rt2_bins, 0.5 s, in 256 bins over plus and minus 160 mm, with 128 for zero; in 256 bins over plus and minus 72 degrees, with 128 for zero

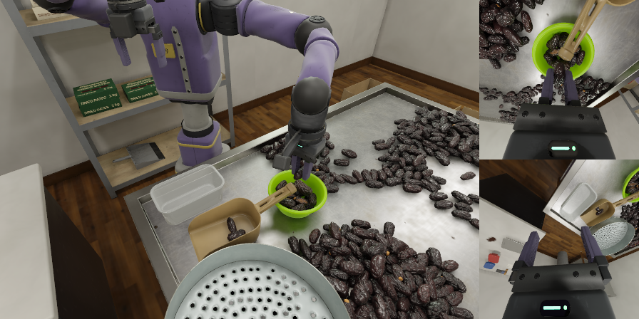R 323 58 342, 0 0 -100, 0 100 0, 68. L 365 387 129, 2 2 -100, -51 -86 -2, 16. Camera 792 362 536, -72 -19 -66, -21 98 -4

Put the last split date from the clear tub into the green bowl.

0 128 128 128 128 128 128 0 127 146 91 128 128 129 198
